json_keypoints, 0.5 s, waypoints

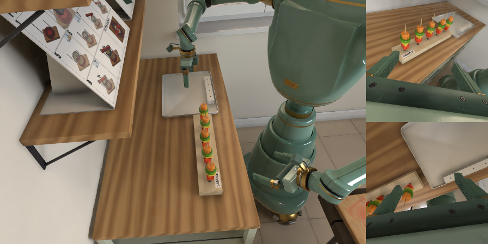R 360 -384 977, 1 0 -100, -77 -63 0, 110. L 486 162 972, 5 -89 -45, -100 -5 0, 110. Camera 986 400 1719, -41 -56 -72, -77 64 -6
{"right": {"points": [358.8, -383.9, 1097.1, 409.9, -343.2, 977.3, 309.6, -425.3, 976.8]}, "left": {"points": [480.6, 268.5, 1026.5, 421.4, 158.2, 972.2, 551.2, 165.1, 972.3]}}

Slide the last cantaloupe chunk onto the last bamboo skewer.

{"right": {"points": [328.5, -424.9, 1102.7, 379.2, -384.1, 982.7, 278.6, -466.4, 982.6]}, "left": {"points": [480.6, 268.7, 1026.5, 421.4, 158.4, 972.0, 551.3, 165.4, 972.1]}}
